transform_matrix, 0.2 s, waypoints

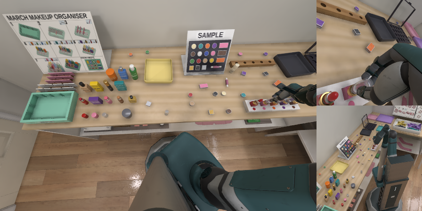R 580 39 99, 1 0 -100, 100 5 1, 13, tips 15 32 124, 21 60 125, 3 60 125. Base. Head 52 69. Camera -25 217 606, 23 28 -93, 78 -62 0
matrix: -0.048 0.999 0.006 0.580 0.999 0.048 -0.001 0.039 -0.001 0.006 -1.000 0.099; gripper: 0.013; thumb: 0.015 0.032 0.124; index: 0.021 0.060 0.125; middle: 0.003 0.060 0.125
base: 0.000 0.000 0.000
head: 0.900 1.200

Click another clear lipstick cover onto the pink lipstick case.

matrix: -0.046 0.999 0.006 0.580 0.999 0.046 -0.004 0.039 -0.004 0.006 -1.000 0.095; gripper: 0.000; thumb: 0.015 0.052 0.117; index: 0.020 0.046 0.120; middle: 0.004 0.051 0.121
